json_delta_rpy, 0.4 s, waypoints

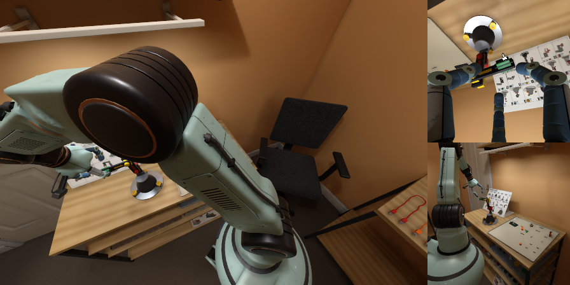R 517 227 1107, 28 -20 -94, 93 29 22, 62, tips 0 -39 147, 34 19 147, -34 20 147. Base. Head -48 48. Camera 23 151 1553, 45 -50 -74, -74 -67 0

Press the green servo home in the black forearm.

{"arm": {"position": {"x": 11.7, "y": -5.3, "z": -2.2}, "rotation": {"roll": 5.3, "pitch": 5.5, "yaw": -14.5}, "thumb": {"thumb_x": 0.0, "thumb_y": -0.1, "thumb_z": 0.0}, "index": {"index_x": 0.1, "index_y": 0.0, "index_z": -0.1}, "middle": {"middle_x": 0.0, "middle_y": 0.1, "middle_z": -0.1}}}
